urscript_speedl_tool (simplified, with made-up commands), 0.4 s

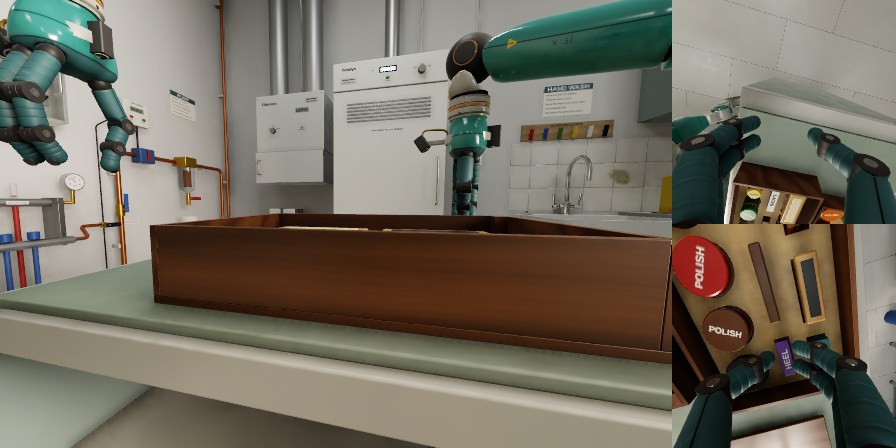R 213 16 429, 1 100 4, 46 -4 88, 18, tips 0 -19 145, 12 17 147, -12 17 147. L -282 -52 289, 0 100 0, 5 0 100, 51, tips 0 35 146, 12 -33 147, -12 -33 147. Base. Camera 944, 0 9 100, 100 0 0

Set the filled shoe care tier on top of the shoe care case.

right: speedl(in_tool([0.015, -0.003, -0.010, 0.01, -0.02, 0.68]), a=5)
right: rq_move(216)
right: set_thumb([0.000, 0.000, 0.000])
right: set_index([0.000, 0.000, 0.000])
right: set_middle([0.000, 0.000, 0.000])
left: speedl(in_tool([0.000, 0.000, 0.000, 0.00, 0.00, 0.00]), a=5)
left: rq_move(150)
left: set_thumb([0.000, 0.000, 0.000])
left: set_index([0.000, 0.000, 0.000])
left: set_middle([0.000, 0.000, 0.000])
set_base([0.000, 0.000, 0.000])
